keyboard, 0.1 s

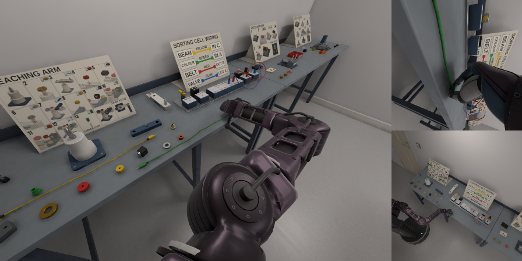R 183 484 634, 54 71 46, -65 0 76, 2, tips 12 27 105, 14 47 106, 5 36 60, -8 34 53, -18 33 48. Base. Head -68 44. Camera 496, 0 70 72, 100 0 0

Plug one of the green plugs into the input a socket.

> d1 r8 x2 middle 0 0 -1 ring 0 0 -1 little 0 1 -2
